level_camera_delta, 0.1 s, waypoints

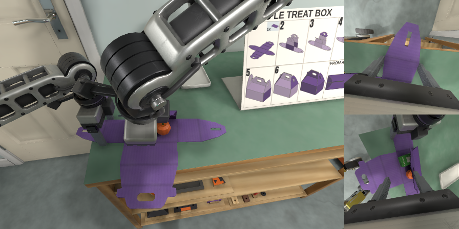R -64 293 228, -14 92 37, -2 -38 92, 63. L -203 411 311, 0 100 0, -2 0 100, 89. Base. Head -10 48. Camera 423, 0 74 67, 100 0 0

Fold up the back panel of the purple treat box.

R507511466496502496532 L500500500501500500491 B500500500 E501499
